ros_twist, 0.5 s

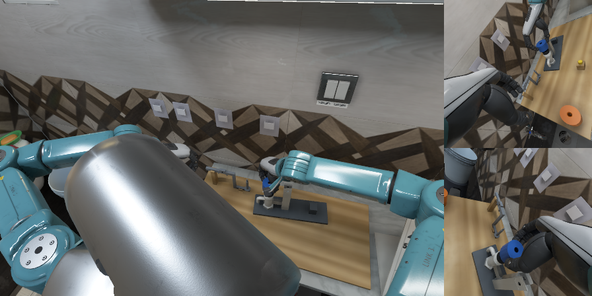R 484 -35 155, 1 0 -100, 76 65 1, 36, tips 15 20 124, 24 71 125, 6 71 125. L 408 220 223, 0 0 -100, -83 56 0, 46, tips 15 -16 125, 24 -78 126, 7 -77 125. Base. Camera 7 -111 848, 62 29 -73, 33 -94 -9

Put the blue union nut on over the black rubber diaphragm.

right_twist: {linear: {x: 0.000, y: -0.002, z: -0.015}, angular: {x: 0.00, y: 0.01, z: -0.01}}
right_gripper: {position: 0.021}
right_thumb: {thumb_x: 0.000, thumb_y: 0.000, thumb_z: 0.000}
right_index: {index_x: 0.000, index_y: 0.000, index_z: 0.000}
right_middle: {middle_x: 0.000, middle_y: 0.000, middle_z: 0.000}
left_twist: {linear: {x: 0.000, y: 0.000, z: 0.000}, angular: {x: 0.00, y: 0.00, z: 0.00}}
left_gripper: {position: 0.046}
left_thumb: {thumb_x: 0.000, thumb_y: 0.000, thumb_z: 0.000}
left_index: {index_x: 0.000, index_y: 0.000, index_z: 0.000}
left_middle: {middle_x: 0.000, middle_y: 0.000, middle_z: 0.000}
cmd_vel: {linear: {x: 0.000, y: 0.000}, angular: {z: 0.000}}
